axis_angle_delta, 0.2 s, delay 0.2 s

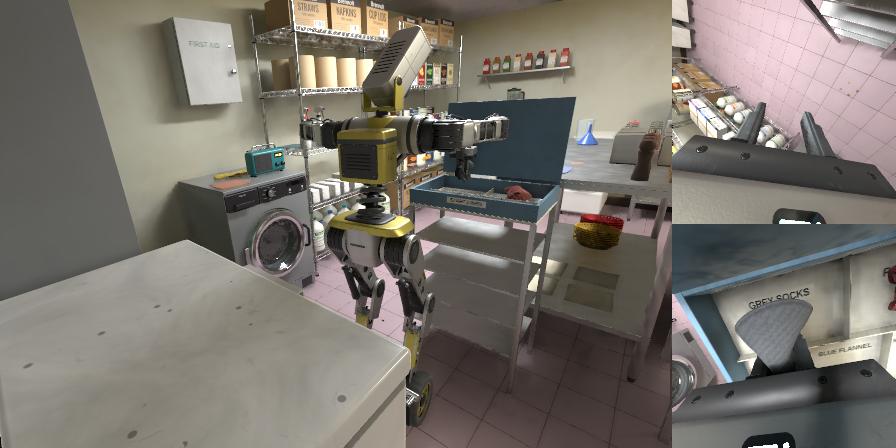R 580 -132 914, 6 -1 -100, -13 -99 0, 22. L 472 221 976, 58 0 -82, -82 0 -58, 50. Base. Camera -1026 -566 1266, 75 56 -34, 58 -81 -6

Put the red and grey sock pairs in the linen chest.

right position: 0.8 0.4 -5.1; rotation: 0.06 -0.91 0.41 0.3; gripper: 1.9
left position: 0.0 0.0 0.0
base: 0.0 0.0 0.0
